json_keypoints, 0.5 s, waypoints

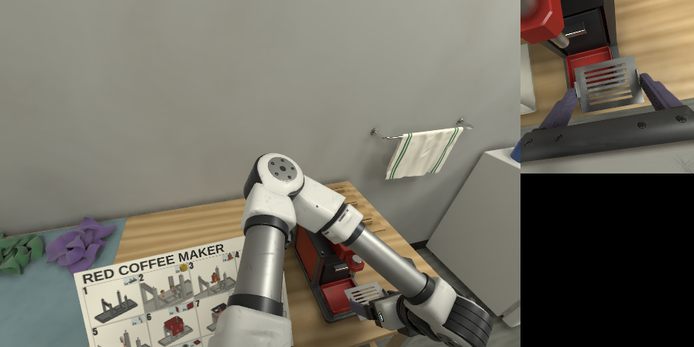R 472 -358 102, 58 1 -82, 2 -100 0, 97. Base. Camera 256 -21 680, 80 -19 -57, -23 -97 0
{"arm": {"points": [402.8, -359.2, 200.4, 471.2, -299.7, 102.3, 473.3, -416.7, 102.7]}, "base": [0.0, 0.0, 0.000]}

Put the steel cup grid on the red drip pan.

{"arm": {"points": [442.2, -324.8, 175.7, 509.8, -269.9, 77.2, 511.7, -377.4, 77.3]}}
